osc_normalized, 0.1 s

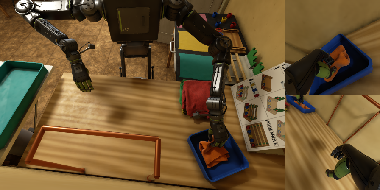R 346 -258 153, 6 11 -99, 96 28 8, 50, tips 15 14 124, 21 79 125, 4 80 125, -13 80 121, -27 82 110. L 661 385 42, 13 3 -99, -96 -24 -14, 4, tips 17 -42 122, 21 -62 125, 4 -60 126, -13 -54 121, -28 -56 110. Base. Camera 825 11 812, -52 3 -86, 5 100 0

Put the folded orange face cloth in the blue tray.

[0.000, 0.000, 0.000, 0.000, 0.000, 0.000, -0.04, 0.000, 0.000, 0.000, 0.000, 0.000, 0.000, 0.000, 0.000, 0.000, 0.000, 0.000, 0.000, 0.000, 0.000, 0.000, -0.019, -0.003, -0.001, 0.005, 0.018, -0.001, 1.00, 0.000, 0.000, 0.000, 0.000, 0.000, 0.000, 0.000, 0.000, 0.000, 0.000, 0.000, 0.000, 0.000, 0.000, 0.000, 0.000, 0.000, 0.000]
